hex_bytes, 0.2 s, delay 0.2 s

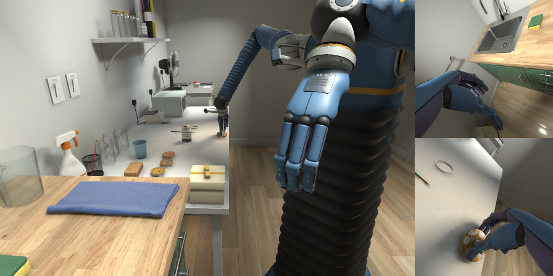R 77 557 1554, -2 100 -7, 25 7 96, 50, tips 14 11 145, 23 76 142, 6 76 141, -9 35 58. L 140 192 356, 4 100 6, 56 -7 82, 70, tips 15 1 143, 23 -84 142, 6 -84 142, -11 -85 138. Camera 585, -1 36 93, 100 3 0

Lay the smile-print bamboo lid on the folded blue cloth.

8007FF7EF800800800D4580682D7F37FA7D77F38007D97F48008008008047FF801800800800656800800800800800800800800800800800800
